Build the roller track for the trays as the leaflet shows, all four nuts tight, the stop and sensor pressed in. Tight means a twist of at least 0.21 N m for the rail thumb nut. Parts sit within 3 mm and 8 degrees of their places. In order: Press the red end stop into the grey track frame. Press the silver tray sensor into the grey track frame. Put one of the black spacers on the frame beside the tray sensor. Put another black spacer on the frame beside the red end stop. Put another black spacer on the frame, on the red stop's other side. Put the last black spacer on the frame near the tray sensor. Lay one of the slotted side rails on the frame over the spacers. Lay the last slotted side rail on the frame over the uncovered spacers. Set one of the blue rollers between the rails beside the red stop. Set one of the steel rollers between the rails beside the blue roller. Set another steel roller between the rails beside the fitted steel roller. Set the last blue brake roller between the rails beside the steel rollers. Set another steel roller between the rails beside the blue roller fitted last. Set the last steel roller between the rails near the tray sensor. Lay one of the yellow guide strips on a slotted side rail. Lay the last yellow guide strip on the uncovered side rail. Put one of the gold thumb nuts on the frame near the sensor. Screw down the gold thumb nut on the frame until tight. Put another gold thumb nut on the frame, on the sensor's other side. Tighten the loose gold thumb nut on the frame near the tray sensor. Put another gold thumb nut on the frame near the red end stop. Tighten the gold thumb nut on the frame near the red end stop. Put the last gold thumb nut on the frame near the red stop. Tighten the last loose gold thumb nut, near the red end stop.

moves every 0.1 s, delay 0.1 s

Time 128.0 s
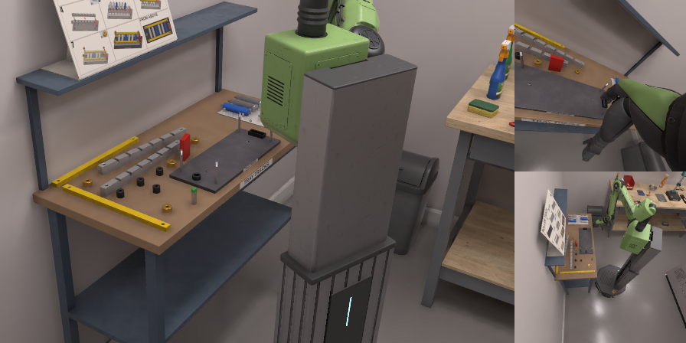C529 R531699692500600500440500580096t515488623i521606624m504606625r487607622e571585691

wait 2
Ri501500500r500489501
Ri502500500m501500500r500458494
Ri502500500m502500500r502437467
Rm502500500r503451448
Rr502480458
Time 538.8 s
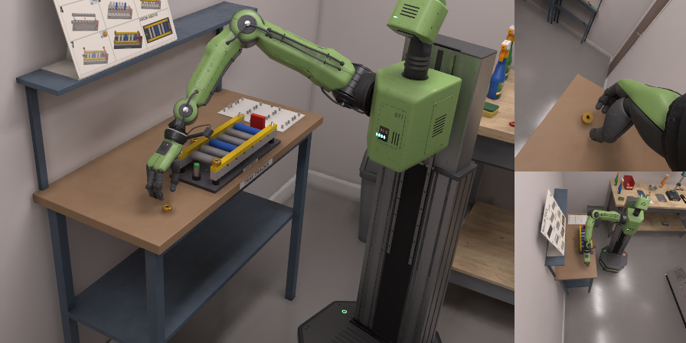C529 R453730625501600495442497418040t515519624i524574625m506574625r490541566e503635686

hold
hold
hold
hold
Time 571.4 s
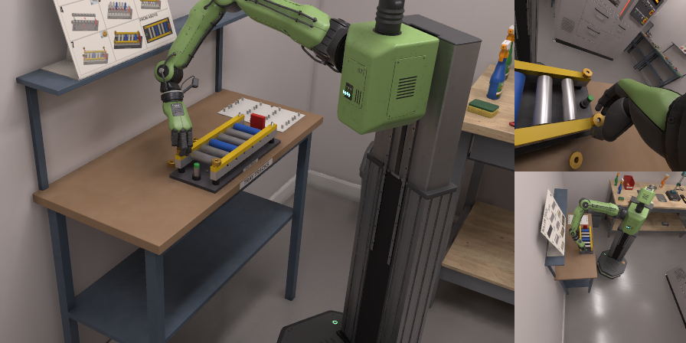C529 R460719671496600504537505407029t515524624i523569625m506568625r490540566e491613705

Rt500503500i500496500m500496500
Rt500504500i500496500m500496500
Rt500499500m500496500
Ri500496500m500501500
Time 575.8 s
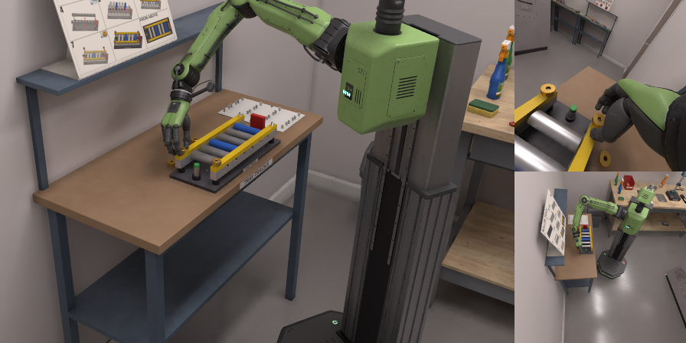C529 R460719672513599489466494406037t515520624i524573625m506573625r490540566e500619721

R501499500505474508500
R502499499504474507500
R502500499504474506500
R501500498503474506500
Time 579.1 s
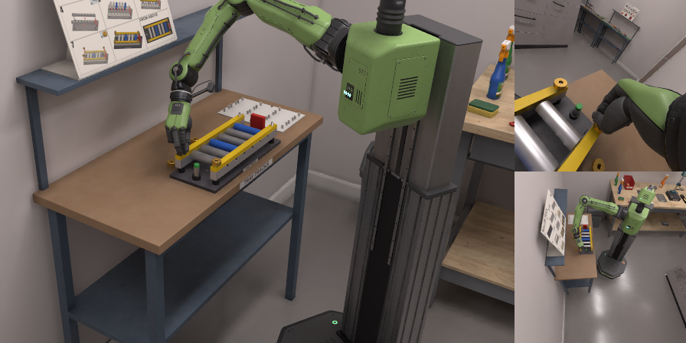C529 R461719669509599492476494403000t525548618i520553625m506558625r490544555e501619721

R494502506499508497500i497477490m499479489
Rt495521489m497478489
Ri495476489
Rt495522488m498477488
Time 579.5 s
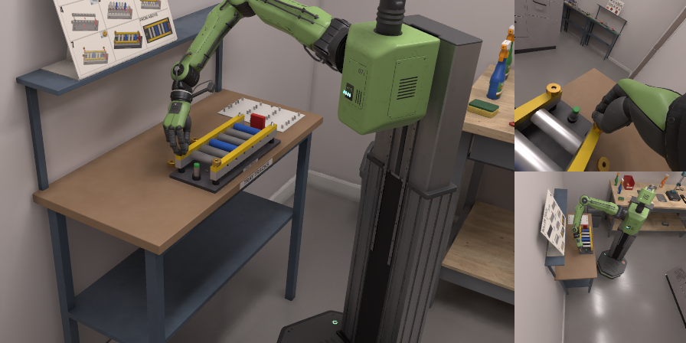C529 R461719669512599489467494406000t525548619i523554627m506558626r490544555e501619722

Rt496521489i494478490m499478488
R495502507500501501500t495511495i496484493m499486492r500499502
Rt491489503i499505500m500503497r500499505
Rt489474505i499515500m500514499r500497507
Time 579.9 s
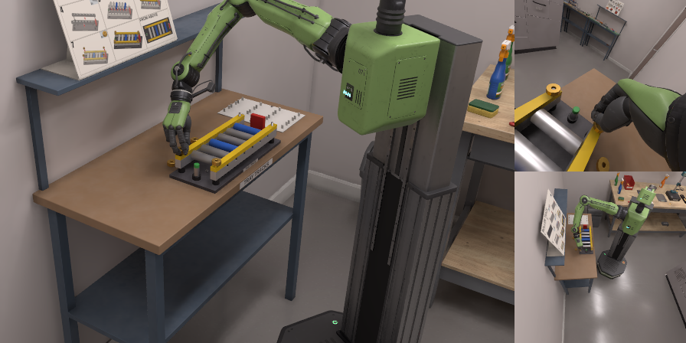C529 R460718670512599489467493406000t526547620i526555627m506560626r490543558e502620722

Rt489473505i498518499m500515499r500499506
Rt487468505i499514499m500512500r500499505
Rt485466505m500504500r500499504
R497505504t483469502
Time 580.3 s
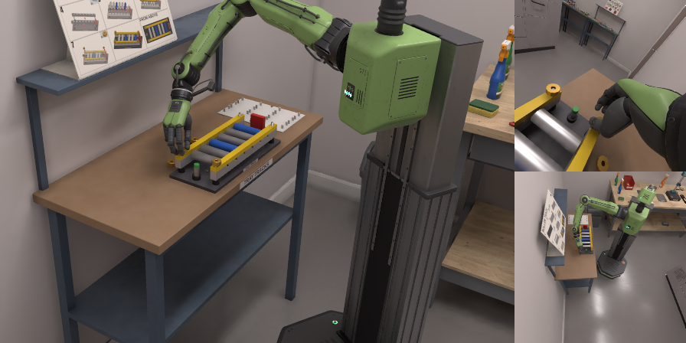C529 R460718671511599489466494406038t517520624i524573626m506575625r490541565e502620722

Rt494490500
Rt502505500
Rt504509501
Rt504509500
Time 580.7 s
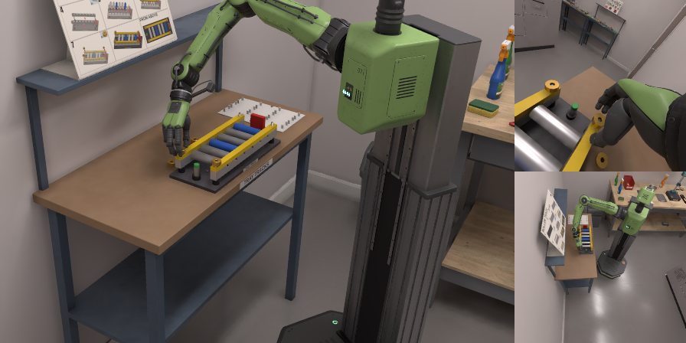C529 R460719671511599489466494406043t513515624i524574626m506574625r490540566e502620722

Rt502505500
hold
R500500500
hold
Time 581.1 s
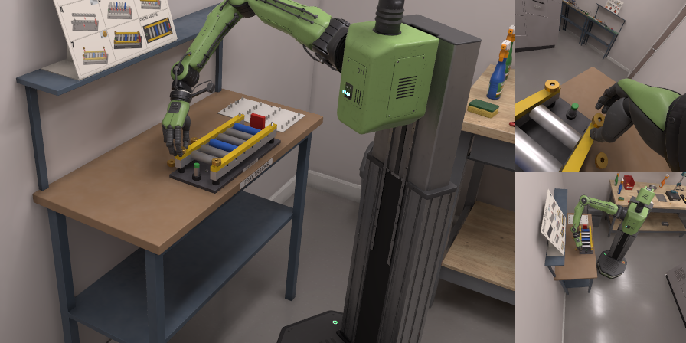C529 R459719671511599489466494406038t515520624i524574626m506574625r490540566e502620722

hold
R499490500498496498500t500499500i500501500m500501500
R496482501496493497500
R485485502500500501500
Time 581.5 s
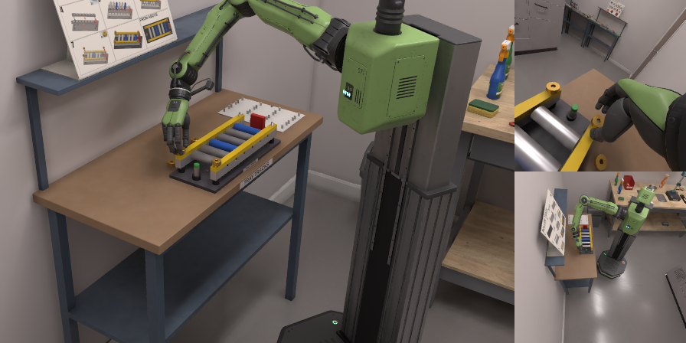C529 R459715671514598487471491405040t515520624i524574626m506574625r490540566e501619722

R475495502505509506500
R476505502508513507500
R482511502509514507500
R487510501507512506500
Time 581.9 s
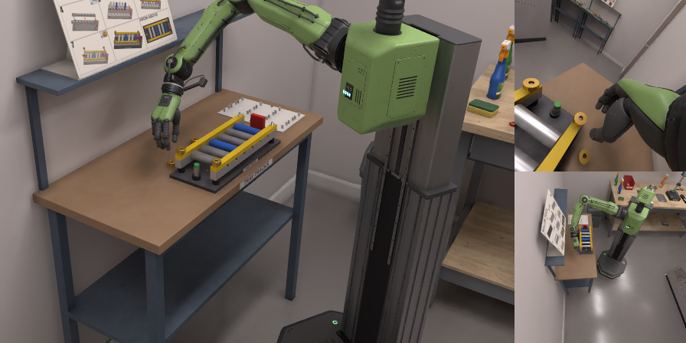C529 R449716673505600496457498410040t514519624i524575626m506575625r490540566e500616719

R489505501505509505500
R494502500503505503500
hold
R500500500
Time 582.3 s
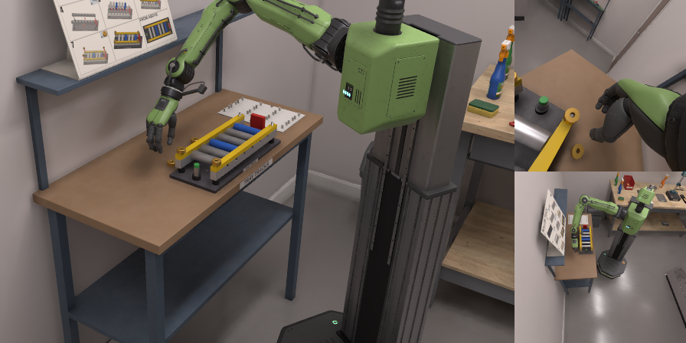C529 R446718674500600501449500414040t514519624i524575626m506575625r490540566e499616718

hold
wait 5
R500502500
R500508500e500509501
R500517500e500516500
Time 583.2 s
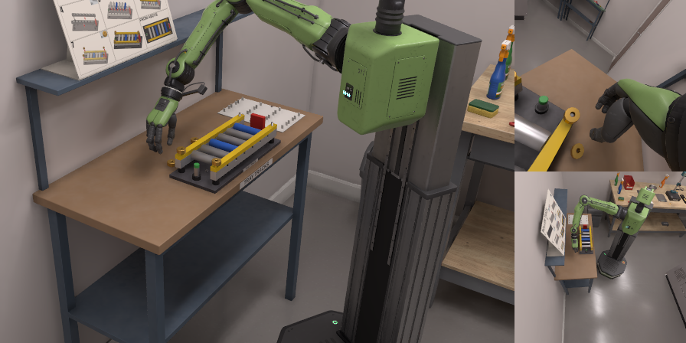C529 R446719674500600500449500414040t514519624i524575626m506575625r490540566e499617718

R500522499e500521500
R500523499e500522500
R499518499e500519500
R500510500e500511500
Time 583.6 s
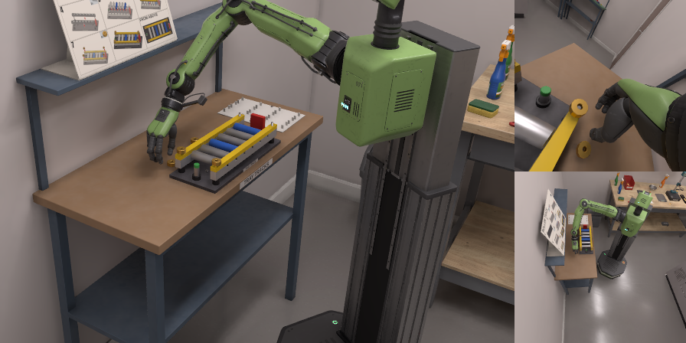C529 R446729674500600500449500414040t514519624i524575626m506575625r490540566e499626718

R500502500
hold
hold
hold
R499500512497496498500
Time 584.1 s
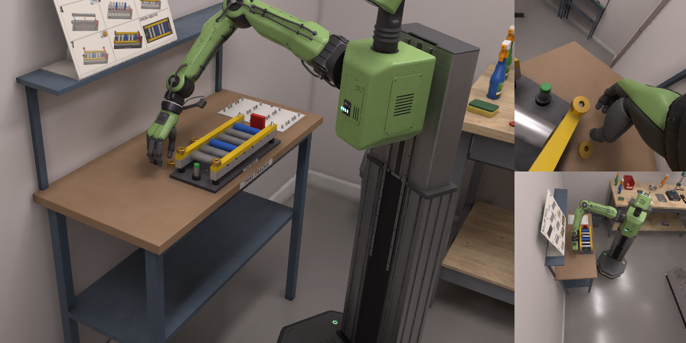C529 R446729674500600501449500414040t514519624i524575626m506575625r490540566e499627718

R498499525495493497500
R499499531495492497500
R502500529497493497500
R505503521499496497500
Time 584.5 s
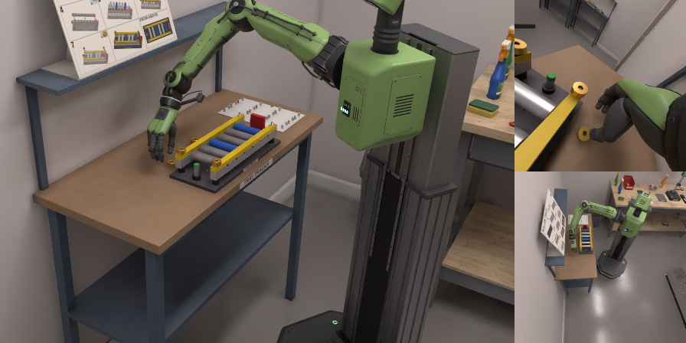C529 R446729684504600494458496409040t514519624i524575626m506575625r490540566e502632723

R505505512
R504506506
R502505502501501500500
R500503500
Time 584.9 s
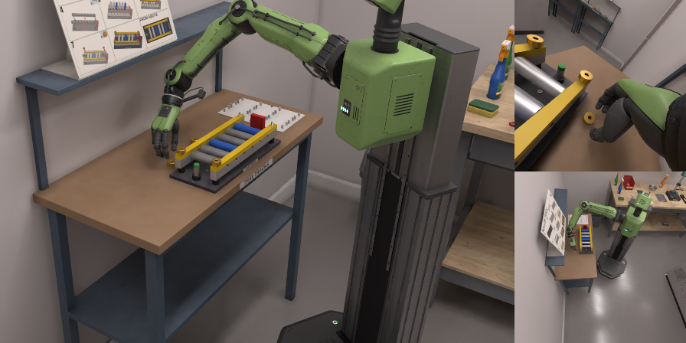C529 R448731688506600494459497409040t514519624i524575626m506575625r490540566e503633724

hold
hold
hold
hold
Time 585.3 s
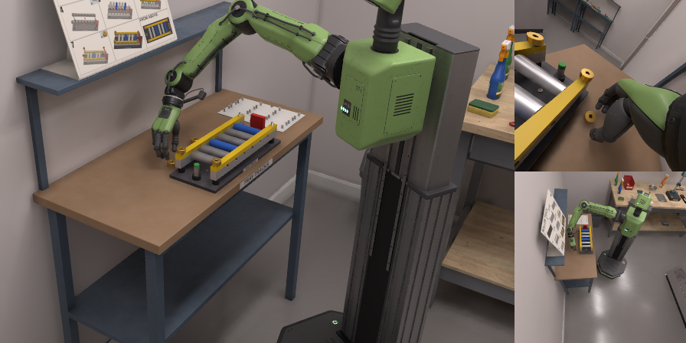C529 R448731688506600495459497409040t514519624i524575626m506575625r490540566e503633724

R502504495500502501500
R505507490500504501500
R505509491501505502500
R503510495502505503500
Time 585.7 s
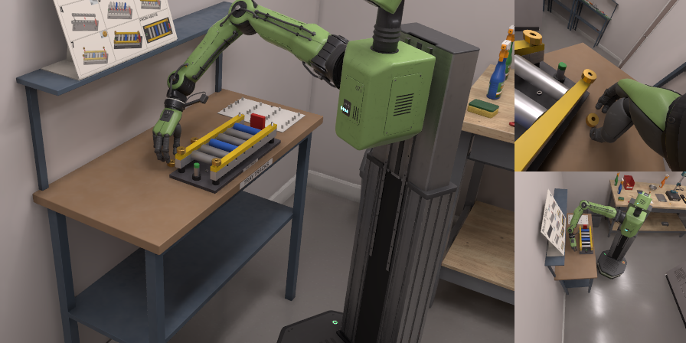C529 R449734686504600495454497411040t514519624i524575626m506575625r490540566e503634725

R502510497503505503500
R501509498503505502500
R500506499502504502500
R500504499501503502500
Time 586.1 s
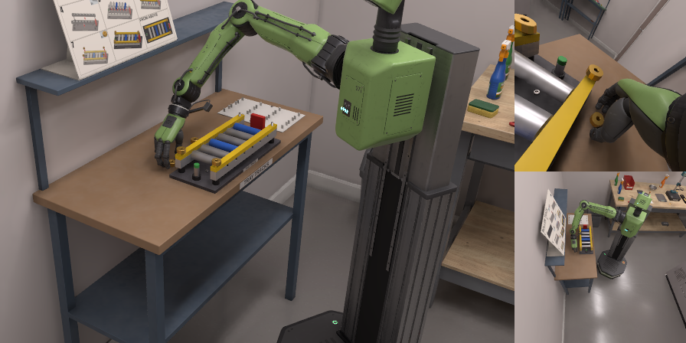C529 R450738685500600499448499414040t514519624i524575626m506575625r490540566e504635725

R500502500501502501500
hold
hold
Rt501504500i500494500m500496500
Rt501505500m500495500
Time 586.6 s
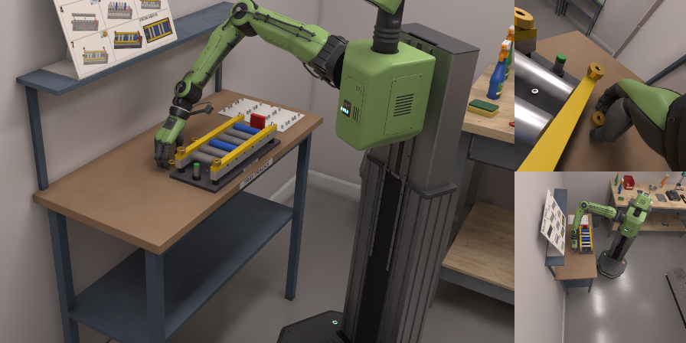C529 R450738685499600500447500415040t515519624i524574626m506575625r490540566e504635725

Ri500493499m500495500
Rt500504500i500493499m500495500
Rt500504500i500494500m500495500
Rt500504500m500495500
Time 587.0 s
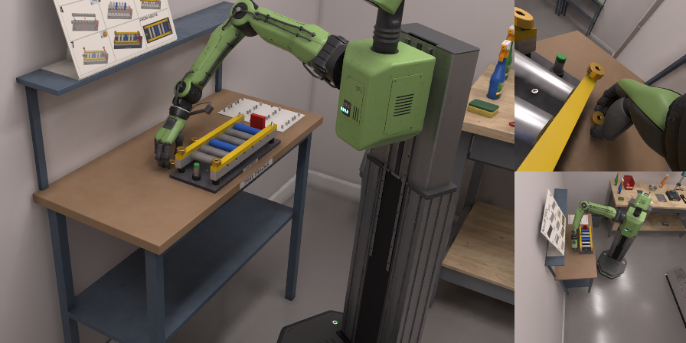C529 R450738685499600500447500415027t515525624i524565625m506568625r490540566e504635725

Rt500504500i499500500m500495500
Rt500499500m500495500
Rm500495500
Rt500504499i500497499m500499499
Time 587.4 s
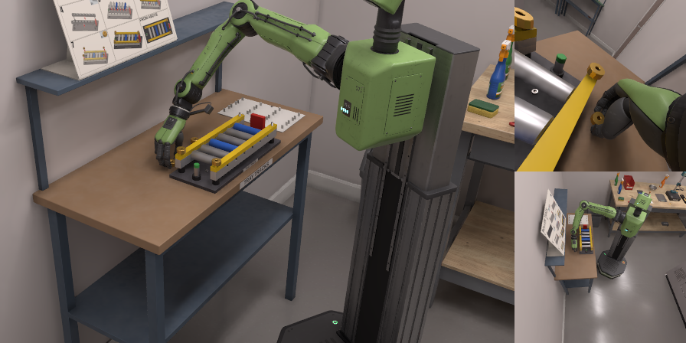C529 R450738685499600500447500415023t515525625i523565625m506562626r490540566e504635725

Rt500510498i500495499m500499499r500501498
R501500500t500509498i500497499m500500499r500500497
Rt500506499r500500497
Rt501507499i499497500m500498499r500500497
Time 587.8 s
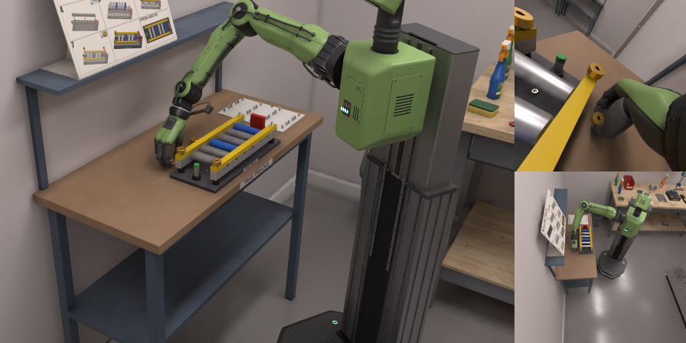C529 R450738685499600500447500415021t515527624i524564625m507563625r490540564e504635725

Ri499496500m500497499r500500497
Rt501508499r500500497
Rt501509498i499495498m499496498r500500497
Rr500501497
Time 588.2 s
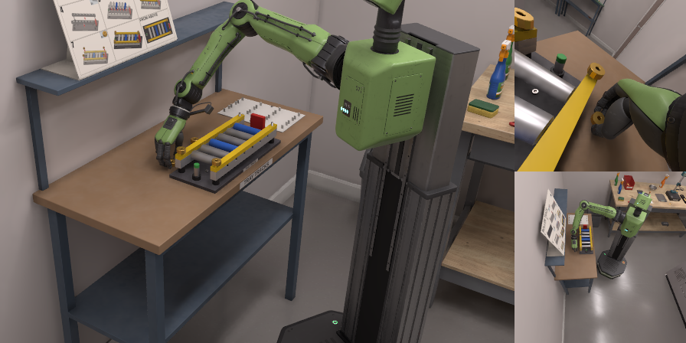C529 R450738685499600500447500415021t515527625i524564626m507563625r490540560e504635725

R500495500e500495500
R500487500t502510498r500501498e500487500
R500479500i500495499m500497499r500501498e500481500
R501473500i500494499e500477500
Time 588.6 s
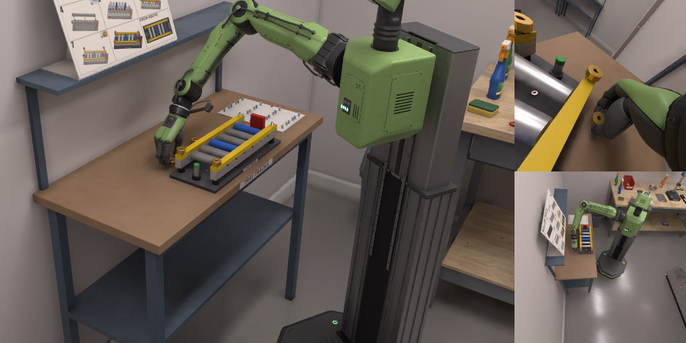C529 R450735685500600500447500415021t515527624i523564625m506562624r490542557e504630725

R501470500e500477500
R501473500e500477500
R502475500e500478500
R502479501e500479500
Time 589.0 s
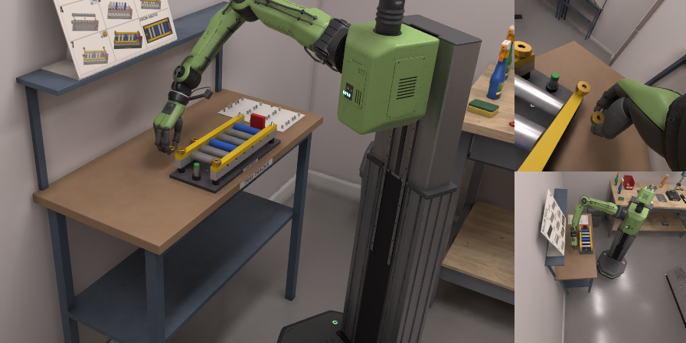C529 R449724685500600499447499415020t516528625i524564626m506563625r490542556e504620725

R502486501e500484500
hold
hold
hold
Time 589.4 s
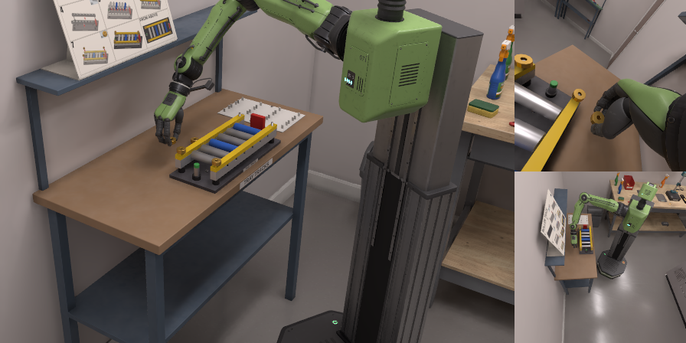C529 R450719685499600500447500415020t516528625i524564626m506563625r490542556e504616725

hold
Rt500510497i498493498r500501500
B500500498
B502500489
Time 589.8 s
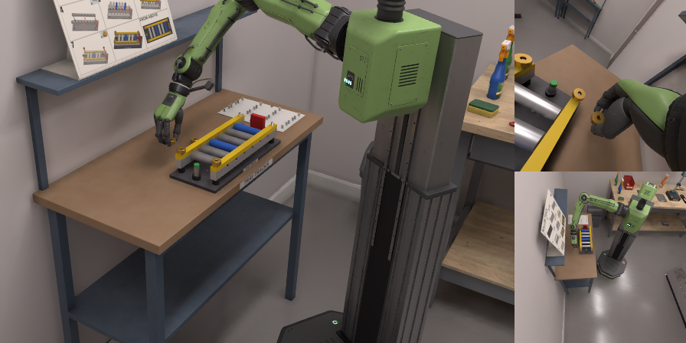C529 R450719685499600500447500415020t515528624i524564626m506563625r490543556e504616725

B504500476
B506500462
R500500501 B508500450
B510499440
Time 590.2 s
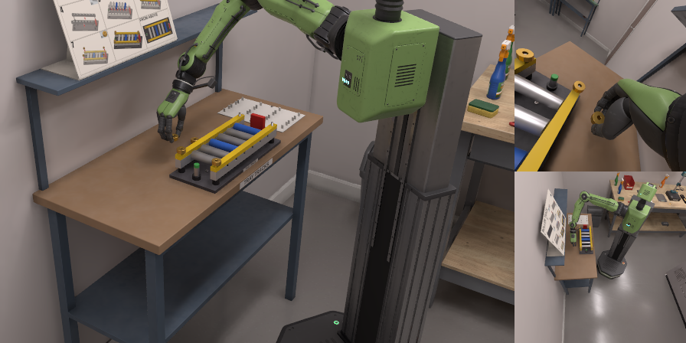C529 R452719696499600500440500420020t515528624i523564626m506563625r490543556e511616733

R501500501 B511499431
B512499426
B512499423
B512499422
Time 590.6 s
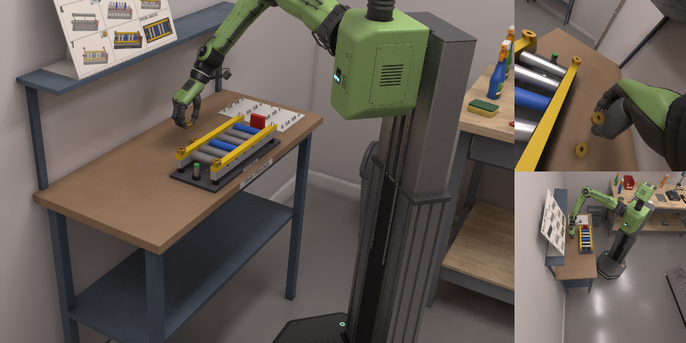C529 R463719722499600500425500433020t515528624i523564626m506563625r490543556e529616748

B512499423
B512499427
B511499433
B510499442
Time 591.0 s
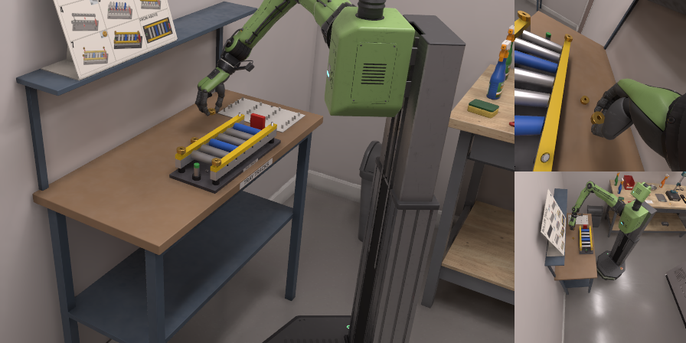C529 R481719748499600500413500451020t515528624i523564626m506563625r490543556e550616758

B508500453
B506500466
B503500479
R499499499
